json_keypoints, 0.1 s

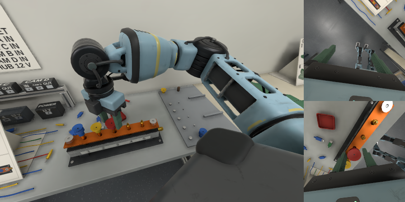R 467 -115 141, 0 0 -100, -93 -38 0, 48. L 400 290 291, 0 0 -100, 0 -100 0, 110. Base. Head -40 40. Camera 190 -55 442, 59 -49 -64, -64 -77 0
{"right": {"points": [467.4, -115.1, 261.1, 498.9, -102.0, 141.1, 435.6, -128.0, 141.2]}, "left": {"points": [399.5, 290.2, 411.3, 399.6, 225.1, 291.4, 399.4, 355.1, 291.3]}, "base": [0.0, 0.0, 0.000], "head": [-0.696, 0.698]}

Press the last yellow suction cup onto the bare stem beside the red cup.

{"right": {"points": [471.8, -123.8, 291.1, 502.3, -110.8, 170.9, 439.8, -138.4, 171.4]}, "left": {"points": [399.2, 290.2, 411.4, 399.4, 225.1, 291.5, 399.2, 355.1, 291.4]}, "base": [0.0, 0.1, 0.000]}
